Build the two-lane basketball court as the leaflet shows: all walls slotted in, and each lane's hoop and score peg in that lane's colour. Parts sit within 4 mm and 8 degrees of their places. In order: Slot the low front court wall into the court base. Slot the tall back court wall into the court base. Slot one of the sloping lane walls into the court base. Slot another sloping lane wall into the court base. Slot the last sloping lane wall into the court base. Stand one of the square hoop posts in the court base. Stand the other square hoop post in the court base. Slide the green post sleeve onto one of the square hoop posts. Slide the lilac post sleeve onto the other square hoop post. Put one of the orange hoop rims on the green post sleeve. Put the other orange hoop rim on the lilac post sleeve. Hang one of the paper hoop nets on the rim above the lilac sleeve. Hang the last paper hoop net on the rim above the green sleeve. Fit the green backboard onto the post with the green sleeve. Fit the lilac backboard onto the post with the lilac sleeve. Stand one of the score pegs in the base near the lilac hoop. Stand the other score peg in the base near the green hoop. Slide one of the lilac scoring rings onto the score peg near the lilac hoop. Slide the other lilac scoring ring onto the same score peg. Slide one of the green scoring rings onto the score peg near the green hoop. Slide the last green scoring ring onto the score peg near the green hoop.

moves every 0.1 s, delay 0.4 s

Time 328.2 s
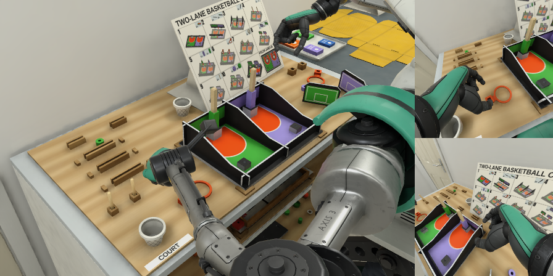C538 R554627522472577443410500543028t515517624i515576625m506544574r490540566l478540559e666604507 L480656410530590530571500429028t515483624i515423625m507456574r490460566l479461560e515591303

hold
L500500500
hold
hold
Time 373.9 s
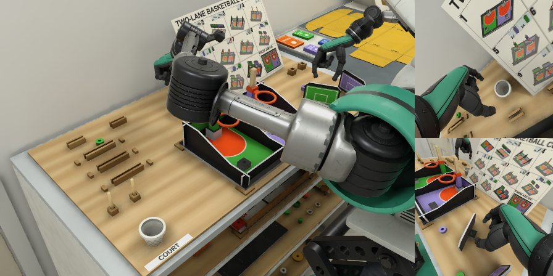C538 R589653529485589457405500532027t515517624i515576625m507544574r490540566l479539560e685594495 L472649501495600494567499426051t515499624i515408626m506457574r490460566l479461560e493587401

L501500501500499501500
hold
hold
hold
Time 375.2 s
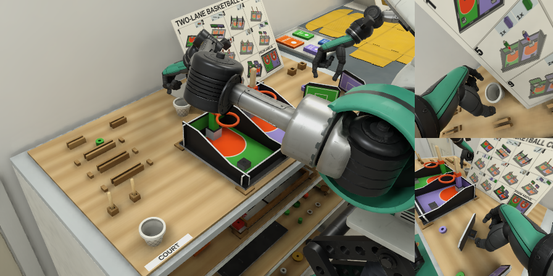C538 R589653529485589457405500533027t515517624i515576625m507544574r490540566l479539560e685593495 L474658504493599491576500435051t515499624i515408626m506457574r490460566l479461560e498591409

hold
hold
hold
hold
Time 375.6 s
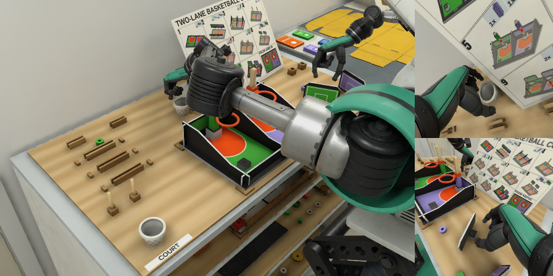C538 R589653529485589457405500532027t515517624i515576625m507544574r490540566l479539560e685593495 L475662505493599490576499435051t515499624i515408626m506457574r490460566l479461560e499593410

Lt500494500i501504500
hold
Lt500494500i500504500
Lt500495500i500504500
Lt500495500i500504500
Lt500495500i500504500
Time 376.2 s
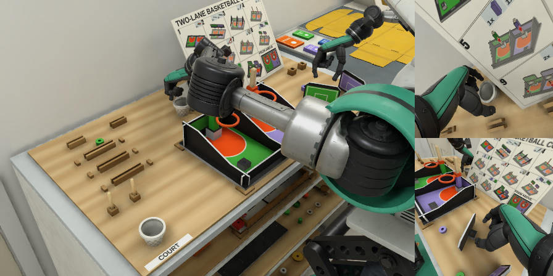C538 R589653529485589457405500533027t515517624i515576625m507544574r490540566l479539560e685593495 L475662505493599490576499435045t515494624i516411626m506457574r490460566l479461560e499593410

Lt500496500i500504500
Lt500496500i500504500
Lt500497500i500504500
Lt500501500i499500500
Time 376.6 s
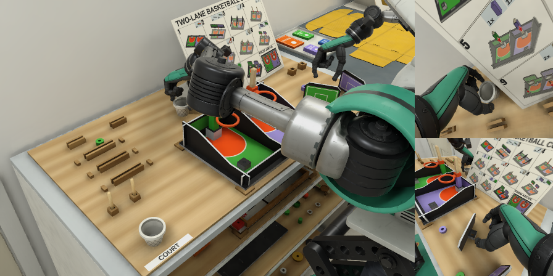C538 R589653529485589457405500533027t515517624i515576625m507544574r490540566l479539560e685593495 L475662505493599490576499435038t515489624i515415626m506457574r490460566l479461560e499593410

Lt500497500i500504500
Lt500494500i500507500m500500497r500500497l500500497
hold
Lt501492499i501507499m500500497r500500497
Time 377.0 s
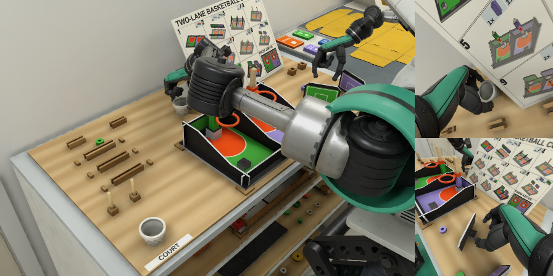C538 R589653529485589457405500532027t515517624i515576625m507544574r490540566l479539560e685593495 L475662505493599490576499435034t515487624i515418626m506457574r490460566l479461560e499593410

Lt501492499i501508499m500500497r500500497l500500498
Lm500500497l500500498
L500499500m500500497r500500497l500500498
L500498500m500500497l500499498
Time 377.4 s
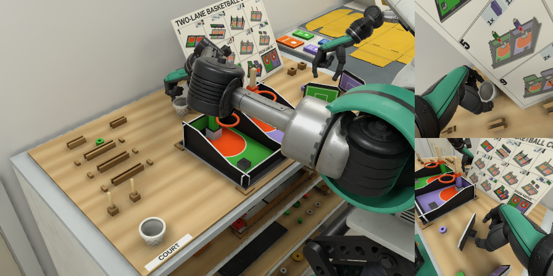C538 R589653529485589457405500532027t515517624i515576625m507544574r490540566l479539560e685593495 L475662505493599490576499435033t515486624i515420625m506457570r490460562l479461556e499593410

L500496500
L500495499m500499498r500499498l500499498
L499493498
L499491498
L499491499m500500499r499499499
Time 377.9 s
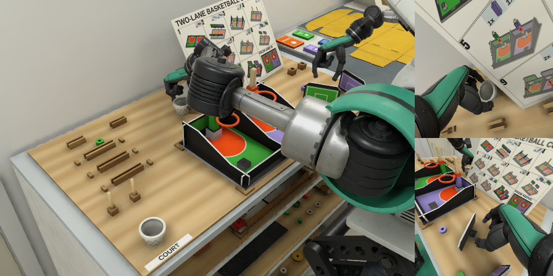C538 R589653529485589457405500532027t515517624i515576625m507544574r490540566l479539560e685593495 L475662505493599490576499435033t515486624i515420625m506457566r490460559l479460554e499592410

L500493499
L500495499
L499496499
hold
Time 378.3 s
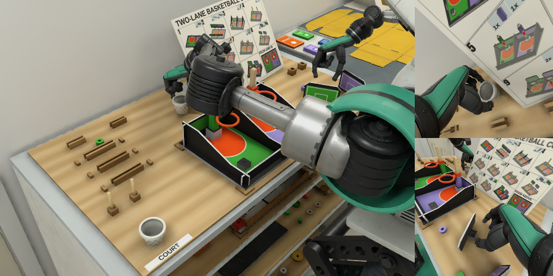C538 R589653529485589457405500532027t515517624i515576625m507544574r490540566l479539560e685593495 L475659504493599490576499435033t515486624i515420625m506456565r491459558l479459552e498591409

hold
hold
hold
hold
